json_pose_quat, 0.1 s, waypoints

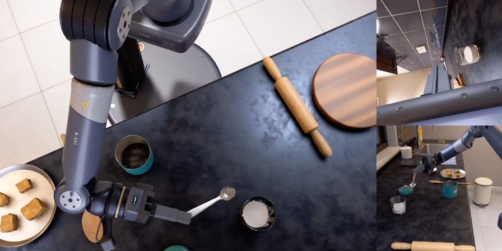R 317 -553 170, 98 11 -16, -15 -15 -98, 1. Camera 334 -581 899, -10 28 -95, 94 34 0
{"arm": {"position": [0.317, -0.553, 0.170], "rotation": [0.455, -0.601, 0.470, -0.460], "gripper": 0.001}}

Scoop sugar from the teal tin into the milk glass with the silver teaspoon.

{"arm": {"position": [0.353, -0.560, 0.171], "rotation": [0.449, -0.613, 0.462, -0.457], "gripper": 0.000}}
